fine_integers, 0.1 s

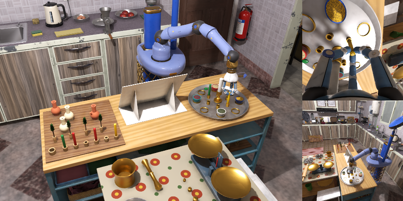R 652 264 113, 16 1 -99, 71 -70 10, 9, tips 0 -13 146, 10 6 146, -11 7 145. Base. Camera 1946 -710 1176, -77 25 -59, 31 95 0
65193,26383,11338,28411,11920,2272,894,0,-1333,14588,991,568,14594,-1073,670,14512,0,0,0

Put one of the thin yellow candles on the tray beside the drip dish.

65205,26399,11407,28407,11921,2271,0,0,-1233,14588,891,568,14594,-973,671,14512,2,2,0
